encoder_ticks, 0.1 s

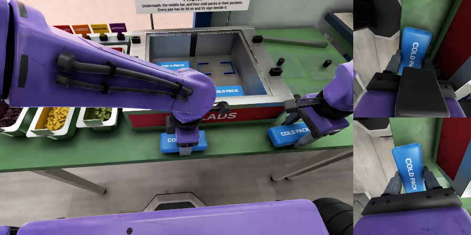R joints 121 104 76 140 48 135 -109, 307 -358 814, 0 0 -100, 99 12 0, 55. L joints 164 -7 52 117 3 -56 165, 308 -40 808, 0 1 -100, 100 1 0, 55. Torso joints 536. Base. Head -4 58. Camera 120 -6 1238, 53 -4 -85, -7 -100 0
3428,3229,2918,3644,2595,3588,812,55,3915,1964,2639,3383,2088,1413,3924,55,536,0,0,2048,2002,2708

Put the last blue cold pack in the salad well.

3453,3169,3008,3602,2594,3724,744,40,3938,2020,2651,3373,2103,1329,3943,40,537,0,0,2048,2002,2707
